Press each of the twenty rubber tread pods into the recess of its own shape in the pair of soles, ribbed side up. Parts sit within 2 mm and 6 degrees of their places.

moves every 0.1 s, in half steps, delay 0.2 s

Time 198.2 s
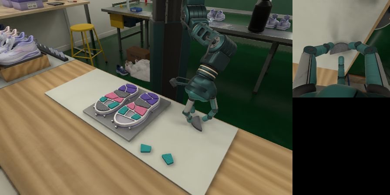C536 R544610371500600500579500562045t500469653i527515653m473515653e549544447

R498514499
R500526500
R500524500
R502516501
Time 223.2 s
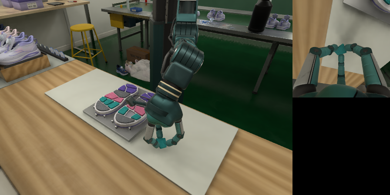C536 R509603340500600499579501561023t500480653i517510652m482511652e535553414

R425502601502566499500m507495497
R428500597502564499500m507495497
R435500589502560501500t500506497m507495497
R449504570502548501500
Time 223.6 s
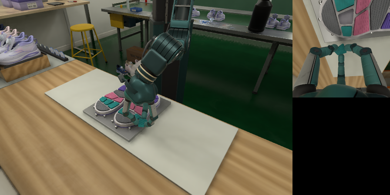C536 R494603361500600499598500520023t500481653i517510652m482511652e531561425

R464510548502534501500
R480508525502518501500t500505498i495497498m506495497
Rt500504498i496498498m505496498
Rm505496498
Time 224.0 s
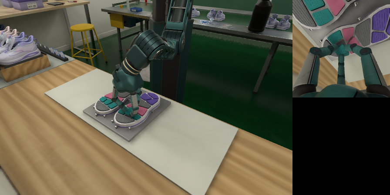C536 R484604374500600499599500489023t500481652i517510652m482511652e527564430

Rm505496498
Rt500504499i497498499m504496498
R503502503502498501500m504496498
R506504506500496500500m504496498
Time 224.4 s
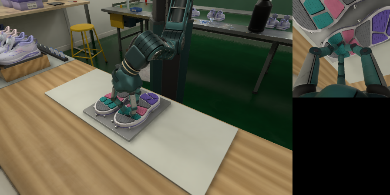C536 R484604374500600500599500488023t500480652i517510652m482511653e526564431

R505504506500496500500m504496498
R501504502i498498499m504496499
Rm503496499
Rt500503499i498499499m503496498
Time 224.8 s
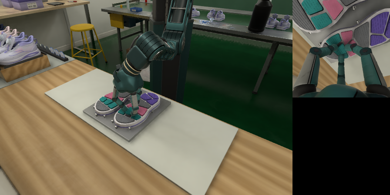C536 R485604375500600500600500491024t500480653i517510653m482511653e527565432

Rm503496498
Rm503497498
Ri499499499m503497498
R501500498500502500500m503497498
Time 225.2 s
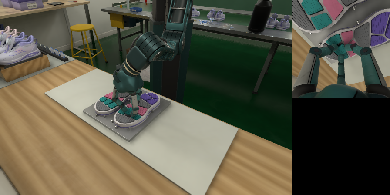C536 R485605375500600500600500491024t500480653i517510653m481511653e527565432

R499500498t500502499m502498499
R499500498500502500500t500501500i499500500m501499500
Rt500499500i500500501m499500500
Rt500499500i501501500m499501500
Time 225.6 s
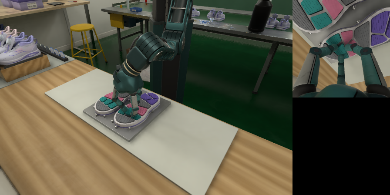C536 R485605375500600500599500490024t500480653i517510652m481511652e527565432

Rt500498500i502501500m498501500
Rt500497500i503502500m498501500
Rt500496500i503502500m498501500
Rt500498500m499500500
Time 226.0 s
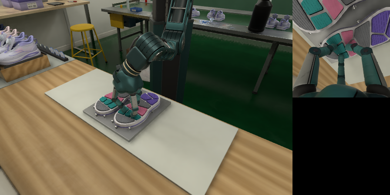C536 R485605375500600500599500489028t500478653i519511653m480512653e527565431

hold
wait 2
R492498493
R488496486
R490492486
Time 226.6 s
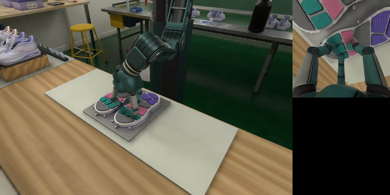C536 R485605375500600500599500489033t500475653i521512653m478512653e527565431

R496490493498500501500
R491490489489500507500
R487494481481500513500
R490506486486500510500
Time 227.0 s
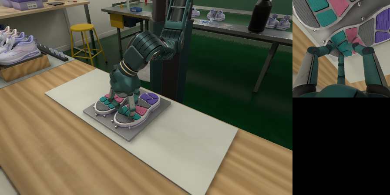C536 R483603372499600499599501489033t500475653i521512653m478512653e525563429

R497518495494500505500
R501516498
R501508498
hold
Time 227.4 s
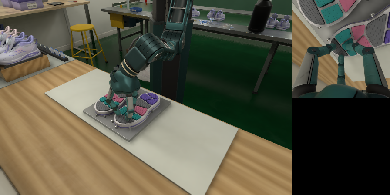C536 R481604370493599491599506489032t500475653i521512652m478512653e527565431

hold
R501496498
R501486498500502500500t500498500i504502502m498501500
R502484501506510495500t500494500i507504501m495503500
R506490508511520491500i505503500
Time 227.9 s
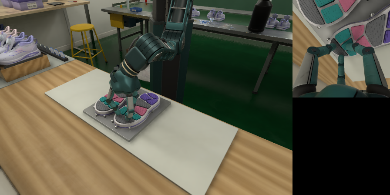C536 R481604370493599491599506489033t500475653i521512652m478512653e527565431

R510496514512532489500
R513498519509538490500
R512498516506536495500
R510498514502530499500
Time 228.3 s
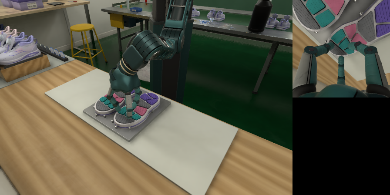C536 R482602372498600498596501472044t500470653i526515653m474515653e525562427

R506498508500518500500
hold
hold
R500500500
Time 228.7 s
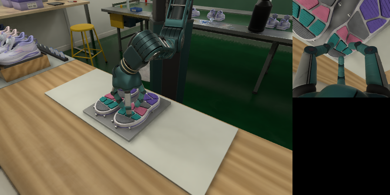C536 R484602374499600500590500456045t500469653i527515653m473515653e525560426

hold
R493500502500502500500
R486500504500506500500
R484498505500506500500
R486498504501506498500
R491498503
